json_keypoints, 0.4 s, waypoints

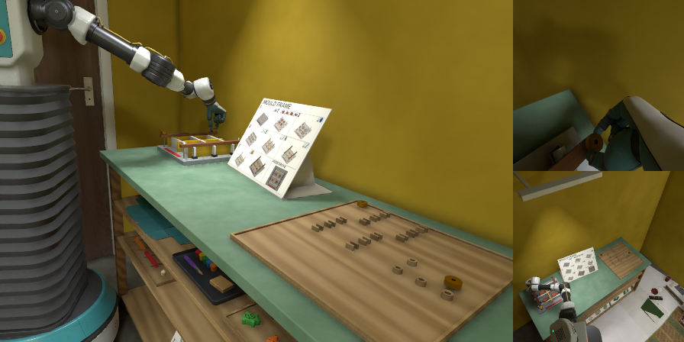R 386 -692 876, 0 0 -100, 79 -61 0, 10, tips 14 29 124, 16 64 125, 6 43 69, -10 40 61, -21 40 55. Base. Camera -1259 -631 1126, 95 -16 -27, -15 -99 5
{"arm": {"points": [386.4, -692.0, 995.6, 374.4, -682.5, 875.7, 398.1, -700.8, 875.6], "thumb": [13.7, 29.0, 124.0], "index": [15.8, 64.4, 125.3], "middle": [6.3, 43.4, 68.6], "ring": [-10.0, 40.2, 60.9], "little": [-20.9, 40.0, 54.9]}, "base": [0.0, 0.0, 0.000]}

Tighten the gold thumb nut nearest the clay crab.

{"arm": {"points": [385.3, -692.8, 995.6, 384.2, -682.3, 875.7, 387.5, -702.0, 875.6], "thumb": [18.4, 57.9, 113.0], "index": [20.8, 33.7, 112.1], "middle": [6.3, 43.4, 65.1], "ring": [-9.9, 41.2, 57.3], "little": [-21.1, 40.3, 52.5]}, "base": [-0.1, -0.2, 0.000]}
